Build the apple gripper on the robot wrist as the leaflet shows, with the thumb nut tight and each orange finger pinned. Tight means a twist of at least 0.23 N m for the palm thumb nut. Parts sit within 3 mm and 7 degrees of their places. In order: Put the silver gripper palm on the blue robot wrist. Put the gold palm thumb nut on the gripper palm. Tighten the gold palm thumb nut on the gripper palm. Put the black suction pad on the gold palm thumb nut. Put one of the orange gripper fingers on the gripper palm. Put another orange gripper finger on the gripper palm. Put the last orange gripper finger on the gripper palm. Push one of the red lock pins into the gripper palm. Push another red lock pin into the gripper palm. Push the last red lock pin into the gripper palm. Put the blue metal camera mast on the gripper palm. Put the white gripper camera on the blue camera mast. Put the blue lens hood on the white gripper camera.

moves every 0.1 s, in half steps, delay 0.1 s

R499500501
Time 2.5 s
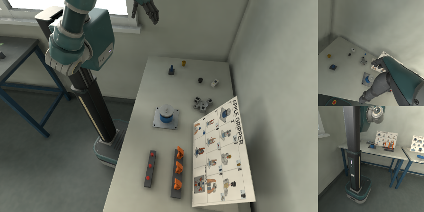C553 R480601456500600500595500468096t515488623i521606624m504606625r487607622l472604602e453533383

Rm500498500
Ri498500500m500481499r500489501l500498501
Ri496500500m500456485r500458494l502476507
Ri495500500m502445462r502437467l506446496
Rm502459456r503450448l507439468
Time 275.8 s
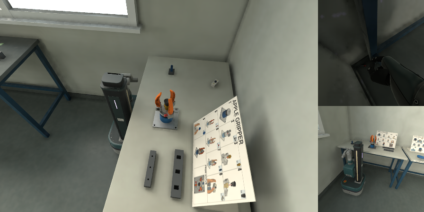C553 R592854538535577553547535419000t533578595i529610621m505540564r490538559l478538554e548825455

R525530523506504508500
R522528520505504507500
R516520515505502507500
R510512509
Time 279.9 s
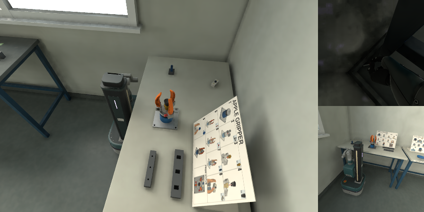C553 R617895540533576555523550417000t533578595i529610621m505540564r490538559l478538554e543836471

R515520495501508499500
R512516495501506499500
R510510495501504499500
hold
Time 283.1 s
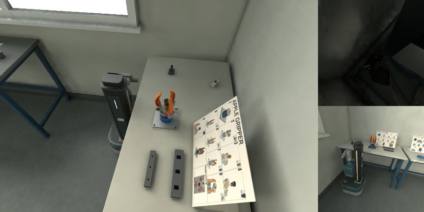C553 R620907540536576555519552416000t533578595i529611621m505540564r490538559l478538554e540839479

R492498506501496501500
R489498506501496501500
R490498505503496503500i500501499
R490498505
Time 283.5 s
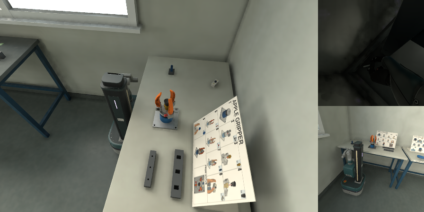C553 R618907542533575557521553418000t533578595i530611621m505540564r490538559l478538554e540840478

R489498506500498503500i499500500
R489498506500496503500i498498500
R489498506502496504500
R490498505503496503500i498498501
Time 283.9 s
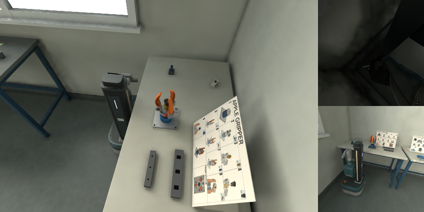C553 R616907543531576557522553418000t533578595i529610621m505540564r490538559l478538554e540840477

R493498505i498498501
hold
Ri499498501
hold
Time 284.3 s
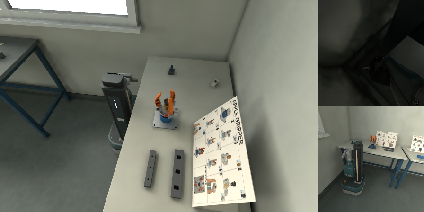C553 R615906544529576558522554419000t533578595i528609621m505540564r490538559l478538554e540840477

hold
hold
Ri499500500
hold
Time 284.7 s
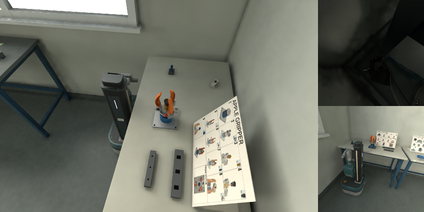C553 R615906544529576558522554419000t533578595i528609622m505540564r490538559l478538554e540840477

hold
Ri500501500
R502498504503498503500
R503496508506496503500
R508498509506494503500
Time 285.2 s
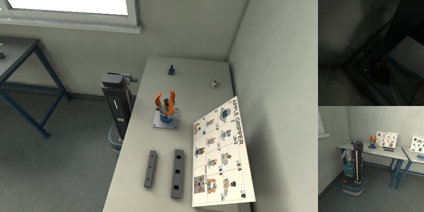C553 R615906544528576559522555419000t533578595i528611621m505540564r490538559l478538554e540840477

R508498509506494503500i500500499
R506498511509494502500
R505496510509494502500i500498500
R505496510509494502500i500498501
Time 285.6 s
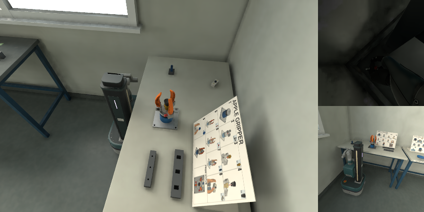C553 R616906546525574563524558422000t533578595i529612620m505540564r490538559l478538554e540839478

R505496510507494501500
R499496504504496504500i500498501
R493496502502496504500
R489496501502496504500i499498501
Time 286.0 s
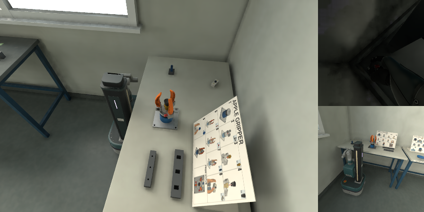C553 R616905547522572566526561425000t533578595i529611621m505540564r490538559l478538554e540839479

R489496498500498503500
R490496496499502501500
R490496499500502503500i500501500
R489496498499502504500
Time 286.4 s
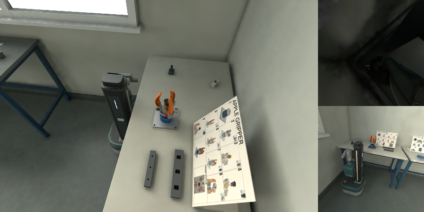C553 R614905547519573566525561425000t533578595i529609622m505540564r490538559l478538554e540840477

R489496498
R490496499499500501500
R490498496499500504500
R490498496499502504500
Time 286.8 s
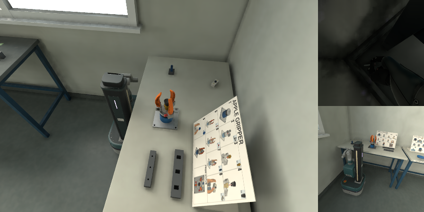C553 R611905547518574565523561424000t533578595i529610622m505540564r490538559l478538554e540840476

R490498499
R487498499497502503500
R489498498
R489498498500500503500
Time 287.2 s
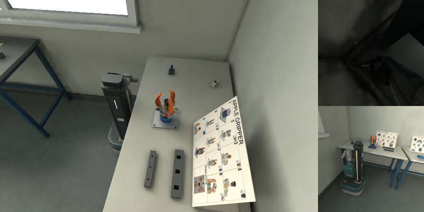C553 R609905546517575564520560423000t533578595i529610622m505540564r490538559l478538554e540840476

R487500496499500504500
R488498495499502504500
R490498496
R488498495497502503500
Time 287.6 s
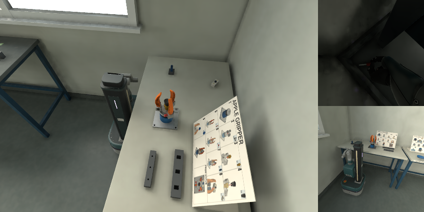C553 R607905546515576563518561422000t533578595i529610622m505540564r490538559l478538554e539841474

R490498496
R493498499
hold
hold
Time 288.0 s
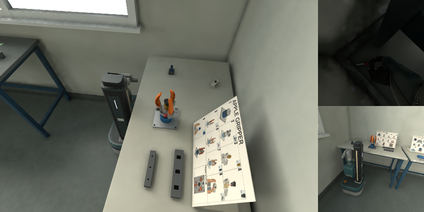C553 R605905545515577562516560422000t533578595i529610622m505540564r490538559l478538554e539841474

hold
R496496504503500500500
R492494509506498500500
R489494512508498500500
R488494513510498498500
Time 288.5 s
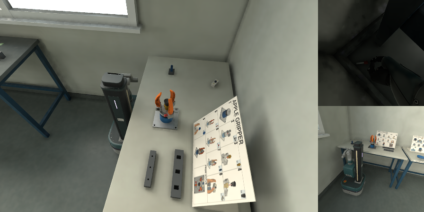C553 R604904546515576563517561423000t533578595i529610622m505540564r490538559l478538554e539842473

R488496513510498498500
R491494513510500501500
R498494509510500501500
R503494505510498501500
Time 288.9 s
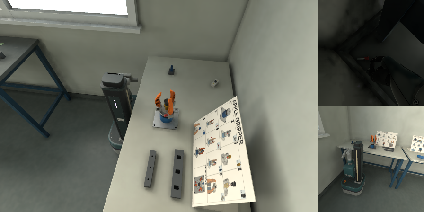C553 R602903550514571569517567428000t533578595i529610622m505540564r490538559l478538554e538843471

R504496501510498501500
R504494501510500501500
R506496500508500500500e504498493
R507498501509498502500
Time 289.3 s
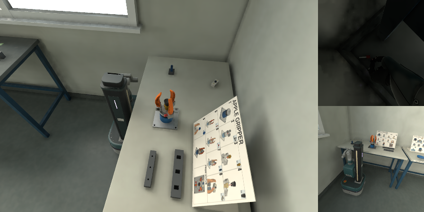C553 R603902550513566574518572433000t533578595i529610622m505540564r490538559l478538554e538844469

R507498501509498502500
R507496501510500501500
R506498500510500501500
R506498500510500501500
